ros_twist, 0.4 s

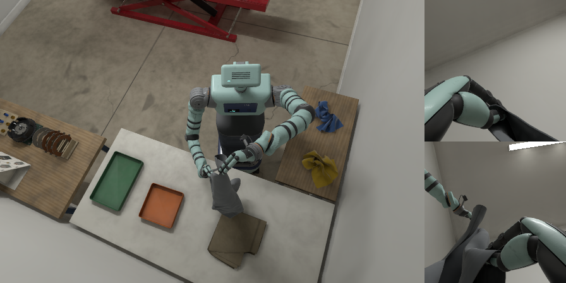R 510 -135 386, 67 53 52, -41 -32 85, 0, tips 13 34 105, 18 41 105, 3 37 105. L 579 -61 802, 63 -73 -26, -16 20 -97, 0, tips 13 -37 104, 18 -42 105, 3 -36 104. Base. Camera 770 -8 1580, -35 -11 -93, -5 99 -10

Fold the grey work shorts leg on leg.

right_twist: {linear: {x: -0.006, y: -0.033, z: 0.033}, angular: {x: -0.15, y: 0.12, z: 0.09}}
right_gripper: {position: 0.000}
right_thumb: {thumb_x: 0.000, thumb_y: 0.000, thumb_z: 0.000}
right_index: {index_x: 0.000, index_y: 0.000, index_z: 0.000}
right_middle: {middle_x: 0.000, middle_y: 0.000, middle_z: 0.000}
left_twist: {linear: {x: -0.017, y: 0.092, z: -0.014}, angular: {x: 0.00, y: 0.01, z: -0.06}}
left_gripper: {position: 0.000}
left_thumb: {thumb_x: 0.000, thumb_y: 0.000, thumb_z: 0.000}
left_index: {index_x: 0.000, index_y: 0.000, index_z: 0.000}
left_middle: {middle_x: 0.000, middle_y: 0.000, middle_z: 0.000}
cmd_vel: {linear: {x: 0.000, y: 0.000}, angular: {z: 0.000}}
